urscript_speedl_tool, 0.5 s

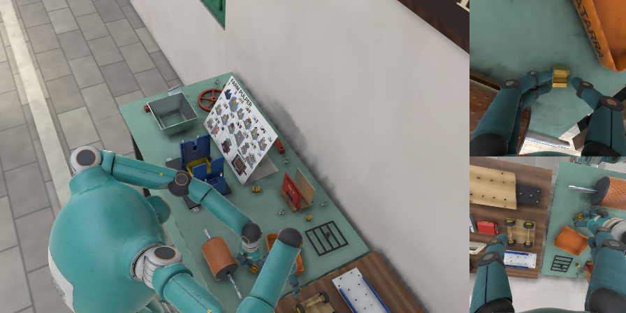R 194 1299 577, 0 100 0, -63 0 78, 126, tips 0 -75 146, 12 74 147, -12 74 147. L 115 1551 732, 4 100 -3, 84 -5 -54, 31, tips 0 47 145, 12 -1 142, -12 -1 142. Base. Camera 1581, 3 77 63, 100 -4 0

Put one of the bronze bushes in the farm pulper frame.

speedl(in_tool([0.000, 0.000, 0.000, 0.00, 0.00, 0.00]), a=5) # right
rq_move(0) # right
set_thumb([0.000, 0.000, 0.000]) # right
set_index([0.000, 0.000, 0.000]) # right
set_middle([0.000, 0.000, 0.000]) # right
speedl(in_tool([0.000, -0.003, 0.030, 0.00, 0.00, 0.00]), a=5) # left
rq_move(191) # left
set_thumb([0.000, 0.000, 0.000]) # left
set_index([0.000, 0.000, 0.000]) # left
set_middle([0.000, 0.000, 0.000]) # left
set_base([0.000, 0.000, 0.000])
